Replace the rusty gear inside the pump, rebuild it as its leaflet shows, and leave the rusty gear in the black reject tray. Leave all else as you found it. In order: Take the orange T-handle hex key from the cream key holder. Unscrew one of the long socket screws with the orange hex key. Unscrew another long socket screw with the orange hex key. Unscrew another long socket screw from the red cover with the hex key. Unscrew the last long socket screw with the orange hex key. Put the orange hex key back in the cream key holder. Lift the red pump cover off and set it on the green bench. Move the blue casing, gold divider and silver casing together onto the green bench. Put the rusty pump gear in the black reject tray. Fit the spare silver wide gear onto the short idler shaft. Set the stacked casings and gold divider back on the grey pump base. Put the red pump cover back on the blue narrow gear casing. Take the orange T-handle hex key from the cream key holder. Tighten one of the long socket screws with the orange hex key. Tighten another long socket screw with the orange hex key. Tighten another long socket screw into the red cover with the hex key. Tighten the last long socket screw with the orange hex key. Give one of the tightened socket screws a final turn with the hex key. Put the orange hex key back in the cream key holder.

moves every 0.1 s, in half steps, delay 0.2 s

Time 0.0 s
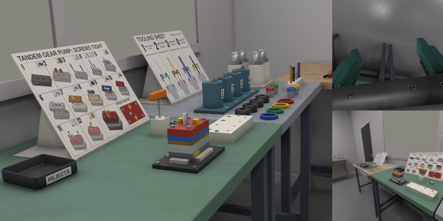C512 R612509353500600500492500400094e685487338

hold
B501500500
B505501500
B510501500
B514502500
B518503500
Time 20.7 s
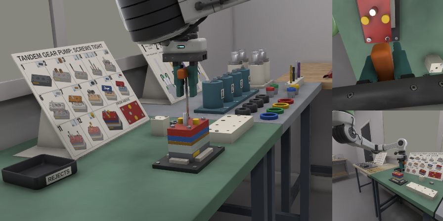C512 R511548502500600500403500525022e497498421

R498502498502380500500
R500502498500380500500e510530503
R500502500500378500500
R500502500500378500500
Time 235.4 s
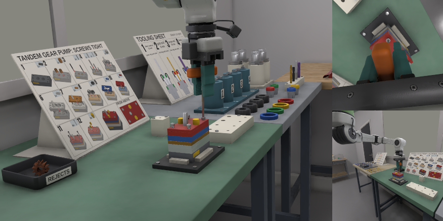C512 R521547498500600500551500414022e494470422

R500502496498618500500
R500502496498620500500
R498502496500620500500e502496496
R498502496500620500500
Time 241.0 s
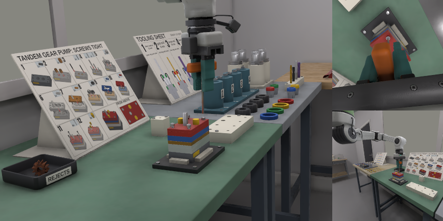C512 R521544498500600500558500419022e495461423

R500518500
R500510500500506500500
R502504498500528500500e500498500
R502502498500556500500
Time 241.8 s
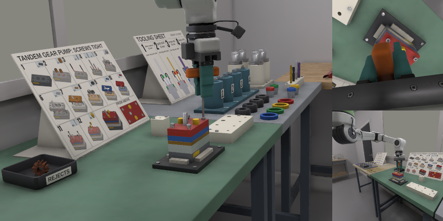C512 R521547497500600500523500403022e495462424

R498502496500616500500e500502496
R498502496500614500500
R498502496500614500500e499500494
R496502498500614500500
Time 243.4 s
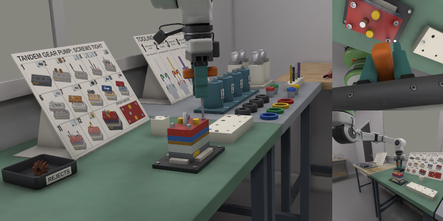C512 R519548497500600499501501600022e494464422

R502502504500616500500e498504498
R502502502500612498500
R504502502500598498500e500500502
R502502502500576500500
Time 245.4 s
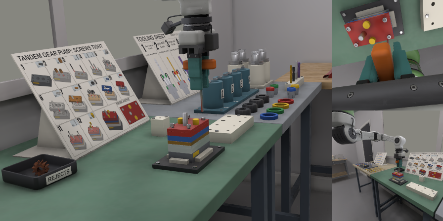C512 R518542496500600500532500595022e495460420

R491496477500384500500e503488475
R491498475500384500500e505486477
R491500473500382500500e507484477
R493500473498382500500e505488475
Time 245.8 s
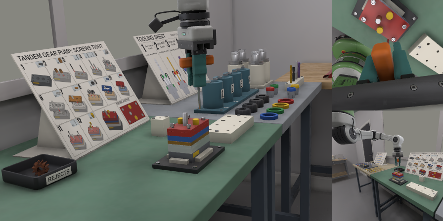C512 R517540492500600500458500591022e496457416

R493500475500384500500e505488477
R493500477500384500500e508482479
R491498477500384500500e508484479
R494498479500384500500e508484481
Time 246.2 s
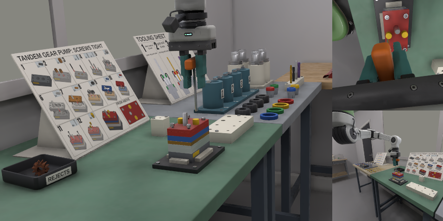C512 R515541486500600500404500526022e497454411

R494500481500384500500e506484483
R494500483500384500500e507484487
R494498487500382500500e507482491
R495500489500382500500e507480493
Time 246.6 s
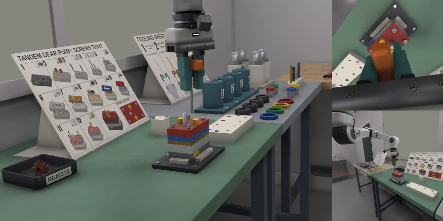C512 R513541481500600500424500435022e499450406

R495500493500384500500e506480497
R496498496502388500500e501500494
R498498500500402500500e497516490
R498500500500424500500
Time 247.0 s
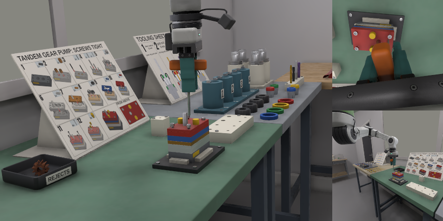C512 R512541479500600500490500401022e500447406

R500500502500458500500
R500498500500486500500
R502498500500498500500
hold
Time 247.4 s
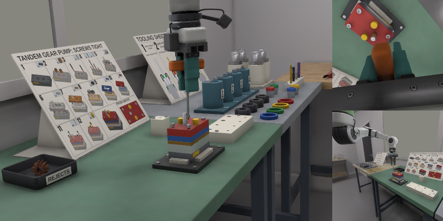C512 R511541479500600500544500410022e500449405

hold
R500514500
R500526500500502500500
R500526500
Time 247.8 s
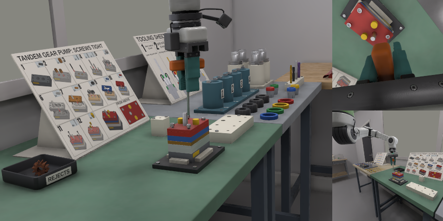C512 R512541479500600500545500411022e500448405

R500518500
R500512500
R500510500500504500500
R502506500500528500500
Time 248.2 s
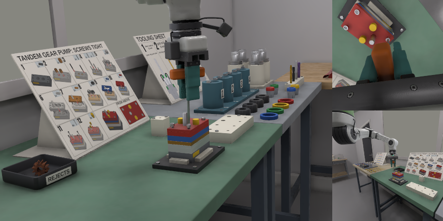C512 R512546479500600500544500410022e499452406

R502502498500556500500e500504496
R502502496500582500500
R502502496500602498500e499508492
R500502496500610498500
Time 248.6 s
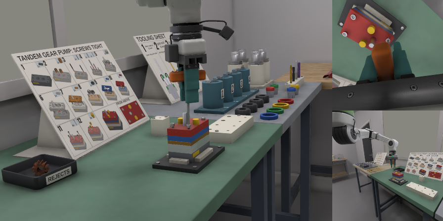C512 R512547479499600500525500403022e499453406

R500502496500612500500e501506492
R500502496500612500500
R498502498500612500500e499508494
R498502498500612500500
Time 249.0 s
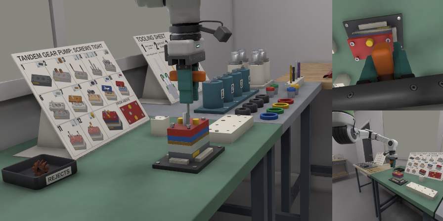C512 R511547478500600500441500419022e499455403

R498502498500612500500e500508496
R496502500500612500500
R496502500500612500500e500508498
R496502502500612500500
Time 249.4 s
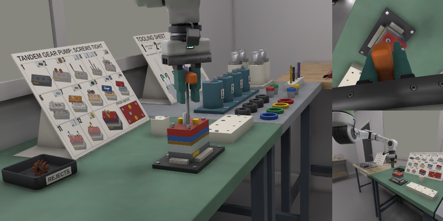C512 R511547478499600500402499479022e499456402

R498502502500612500500e500504500
R498502502500612500500
R498502504500612500500e498508500
R498502504500612498500
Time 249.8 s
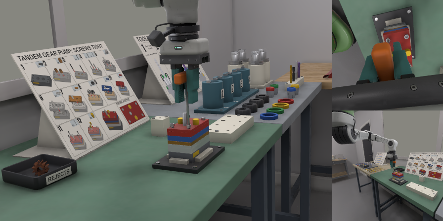C512 R510547478499600500425500566022e498458402

R500502504500612498500e498508500
R500502504500612500500
R502502504500612500500e498508504
R502502504500612498500e498508504
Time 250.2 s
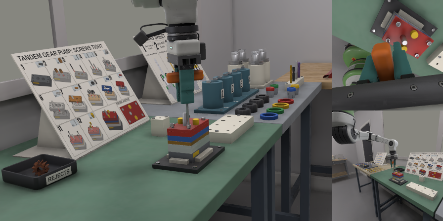C512 R509547479500600500487500599022e498459402

R502502504500612498500
R504502504500612498500e498508500
R504502502500608500500
R504502502500592500500e500502500
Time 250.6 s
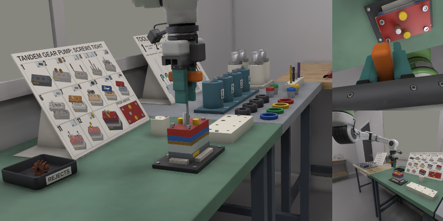C512 R510547480500600500565501576022e498460403

R504500502500570498500
R502496500500532498500
R502490500500492500500
R500486500500460500500e502486498
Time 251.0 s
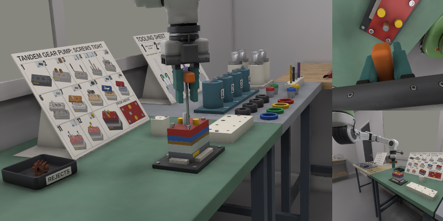C512 R510547480500600500599500516022e498461403

R498488498500436500500e502486500
R496490498500412500500e502488496
R498490498502394500500e504488496
R498494496502384500500e504490500
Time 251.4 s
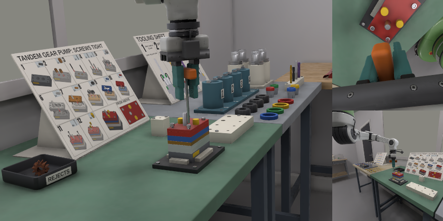C512 R510545480500600500587501549022e498459403

R498498496500382500500
R500498496500384500500e502490502
R500498496500384500500e504482502
R501498494500382500500
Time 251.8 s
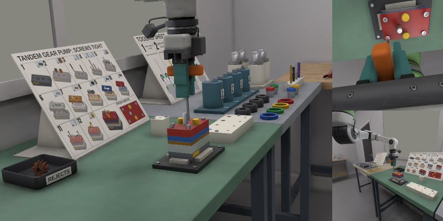C512 R509544479500600500531500595022e498457402

R502500496500382500500e502490500
R504500496500384500500
R504500498500384500500e502484504
R504500498500382500500
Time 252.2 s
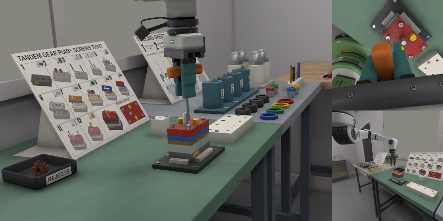C512 R509544478500600500448500585022e499454402

R506498499500382500500e501488506
R506498499500384500500e501486506
R504498502500384500500
R504500502500382500500e503484508
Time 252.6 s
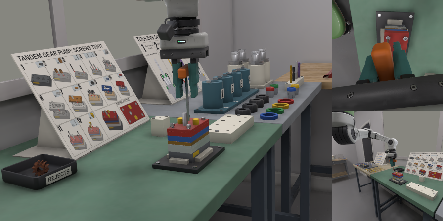C512 R510544478500600500401500515022e499452403

R504500502500382500500
R504498504500382500500e501486510
R502498504502382500500e503480510
R500500504502384500500
